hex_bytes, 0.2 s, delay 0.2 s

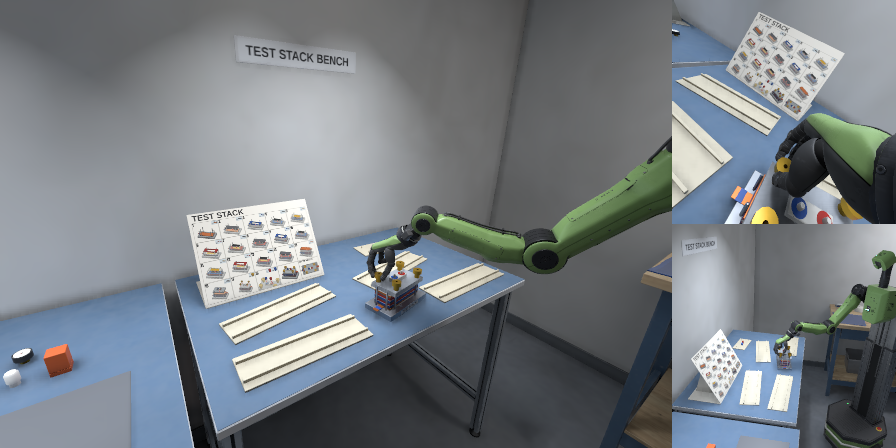R 133 448 830, -14 98 -13, -73 -1 69, 16, tips 16 31 124, 23 61 125, 3 63 125, -10 43 56. Base. Camera 559, 0 32 95, 100 -1 0

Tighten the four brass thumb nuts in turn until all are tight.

7F98018027DD86B86EFBD800800800800800800800800800800800800800800800
